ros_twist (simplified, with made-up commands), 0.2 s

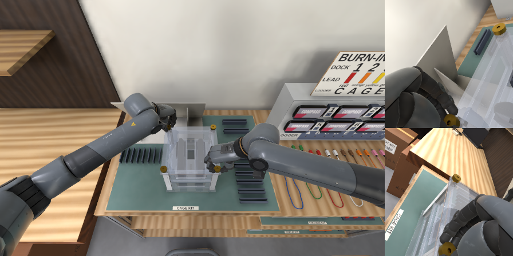R 402 -94 227, -1 0 -100, 23 97 0, 16, tips 16 29 123, 25 60 124, 6 63 125, -13 56 121. L 600 95 229, 0 1 -100, -85 53 1, 16, tips 17 -30 124, 25 -60 124, 6 -63 124, -13 -57 121. Base. Head -1 52. Camera 123 -1 816, 62 -1 -78, -1 -100 0

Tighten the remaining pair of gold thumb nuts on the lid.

right_twist: {linear: {x: 0.001, y: 0.004, z: 0.000}, angular: {x: -0.01, y: -0.02, z: -1.86}}
right_gripper: {position: 0.001}
right_thumb: {thumb_x: 0.000, thumb_y: 0.000, thumb_z: 0.000}
right_index: {index_x: 0.000, index_y: 0.000, index_z: 0.000}
right_middle: {middle_x: 0.000, middle_y: 0.000, middle_z: 0.000}
right_ring: {ring_x: 0.000, ring_y: 0.000, ring_z: 0.000}
left_twist: {linear: {x: -0.005, y: 0.000, z: -0.002}, angular: {x: 0.02, y: 0.00, z: -1.84}}
left_gripper: {position: 0.001}
left_thumb: {thumb_x: 0.000, thumb_y: 0.000, thumb_z: 0.000}
left_index: {index_x: 0.000, index_y: 0.000, index_z: 0.000}
left_middle: {middle_x: 0.000, middle_y: 0.000, middle_z: 0.000}
left_ring: {ring_x: 0.000, ring_y: 0.000, ring_z: 0.000}
cmd_vel: {linear: {x: 0.000, y: 0.000}, angular: {z: 0.00}}
head: {pan: 0.00, tilt: 0.00}
